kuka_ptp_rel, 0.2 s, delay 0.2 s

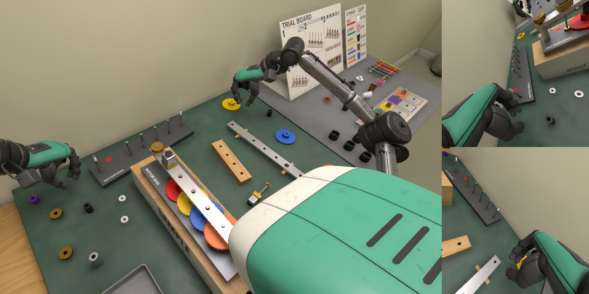R joints 119 63 -73 91 91 -78 5, 631 -294 128, 0 0 -100, 91 41 0, 15, tips 15 26 124, 21 56 125, 4 56 125, -10 40 66, -22 39 60. L joints 106 43 -56 67 98 -88 -39, 669 232 93, 0 0 -100, -46 89 0, 14, tips 15 -26 124, 21 -56 126, 4 -56 126, -9 -33 67, -20 -34 61. Torso joints 83. Base. Camera 201 189 621, 48 -46 -75, -62 -78 8

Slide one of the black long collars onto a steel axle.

R: PTP_REL {A1 -1.49, A2 3.35, A3 1.10, A4 -2.29, A5 0.58, A6 -0.03, A7 -3.53}
R: GRIP(15.3)
L: PTP_REL {A1 0.00, A2 -0.09, A3 -0.03, A4 -0.19, A5 -0.01, A6 0.00, A7 -0.11}
L: GRIP(13.9)
